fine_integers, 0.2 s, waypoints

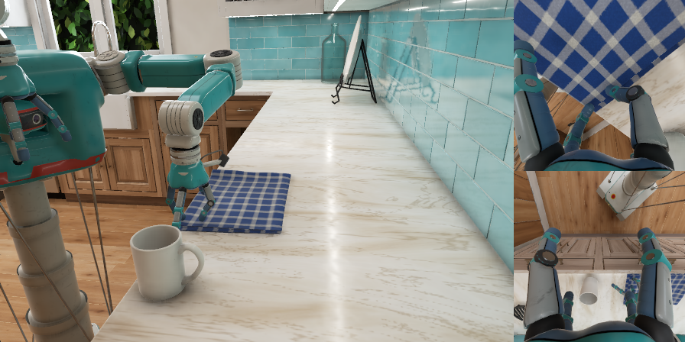R 419 1 233, 0 0 -100, 0 100 0, 126, tips 0 -73 123, 72 0 123, 0 72 123, -72 0 123. L 465 274 26, -1 0 -100, 71 71 -1, 28, tips 0 21 124, 96 0 108, 0 -20 123, -96 0 108. Camera 1141 -23 401, -77 53 -36, 58 81 -3
41866,71,23266,6,-31391,1,12610,0,-7254,12323,7235,0,12329,0,7235,12329,-7235,0,12329,46517,27407,2573,-12005,-28921,59,2798,0,2097,12356,9586,0,10840,0,-2041,12290,-9640,0,10823

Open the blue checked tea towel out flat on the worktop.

41866,74,23265,5,-31402,0,12610,0,-7253,12323,7235,0,12329,0,7235,12329,-7235,0,12329,46529,27353,1726,-12013,-28933,46,2803,0,2080,12351,9594,0,10831,0,-2074,12302,-9648,0,10815
